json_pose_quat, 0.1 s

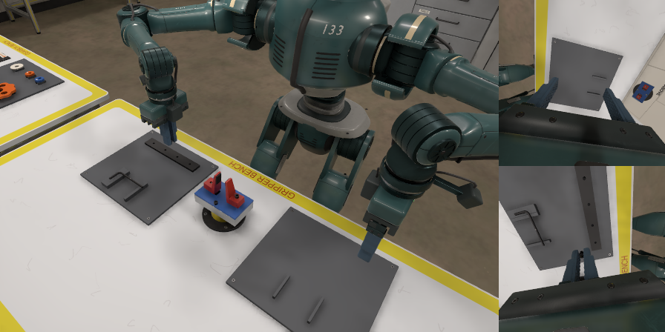R 394 -212 918, 0 0 -100, -100 1 0, 9. L 428 330 1003, 1 0 -100, 100 0 1, 85. Base. Camera 825 345 1459, -60 -42 -68, -59 80 3
{"right": {"position": [0.394, -0.212, 0.918], "rotation": [0.000, -0.705, 0.709, 0.000], "gripper": 0.009}, "left": {"position": [0.428, 0.330, 1.003], "rotation": [0.002, 0.706, 0.708, 0.003], "gripper": 0.085}, "base": [0.000, 0.000, 0.000]}

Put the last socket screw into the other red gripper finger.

{"right": {"position": [0.401, -0.185, 0.924], "rotation": [0.001, -0.705, 0.709, 0.000], "gripper": 0.000}, "left": {"position": [0.428, 0.331, 1.003]}}
